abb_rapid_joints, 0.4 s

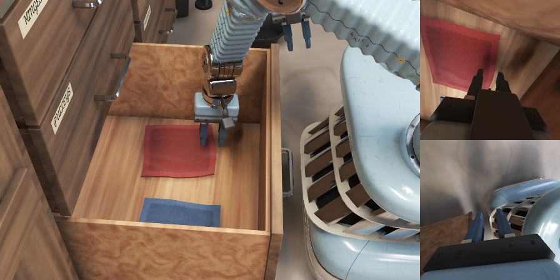R joints -8 21 -15 141 -27 36 -69, 292 -234 350, -26 1 -97, -97 1 26, 30. L joints -29 72 -3 94 -46 26 -12, 482 -62 187, 9 2 -100, -99 -13 -9, 32. Torso joints 116. Camera 412 734 993, 7 -70 -71, -100 -9 -1
T_ROB_R: MoveAbsJ [-8.0,20.8,-14.6,140.8,-27.1,35.5,-68.8], vmax, fine, tool0;
T_ROB_R: g_MoveTo 29.7;
T_ROB_L: MoveAbsJ [-29.0,72.1,-2.9,94.2,-45.7,26.0,-12.2], vmax, fine, tool0;
T_ROB_L: g_MoveTo 31.8;
Set_torso [116.5];

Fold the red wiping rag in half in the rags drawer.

T_ROB_L: MoveAbsJ [-29.1,75.1,-3.7,92.0,-45.8,24.9,-11.2], vmax, fine, tool0;
T_ROB_L: g_MoveTo 23.8;
